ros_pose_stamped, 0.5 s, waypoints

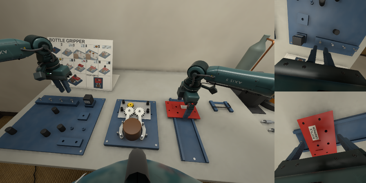R 467 -229 857, 0 0 -100, -100 8 0, 110. L 506 349 937, 0 0 -100, 8 100 0, 22. Base. Head 0 42. Camera 113 0 1279, 74 0 -67, 0 -100 0
right_pose: {position: {x: 0.4674, y: -0.2294, z: 0.8574}, orientation: {x: 0.680, y: -0.733, z: 0.000, w: 0.003}}
right_gripper: {position: 0.1098}
left_pose: {position: {x: 0.5055, y: 0.3494, z: 0.9373}, orientation: {x: -0.038, y: -0.999, z: 0.000, w: 0.001}}
left_gripper: {position: 0.0224}
base: {forward: 0.0000, left: 0.0000, turn_left: 0.000}
head: {pan: 0.001, tilt: 0.733}

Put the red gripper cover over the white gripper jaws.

right_pose: {position: {x: 0.4677, y: -0.2293, z: 0.8440}, orientation: {x: 0.680, y: -0.733, z: -0.003, w: 0.000}}
left_pose: {position: {x: 0.5056, y: 0.3493, z: 0.9373}, orientation: {x: -0.038, y: -0.999, z: 0.000, w: 0.001}}
base: {forward: 0.0001, left: 0.0000, turn_left: 0.000}
head: {pan: -0.002, tilt: 0.733}
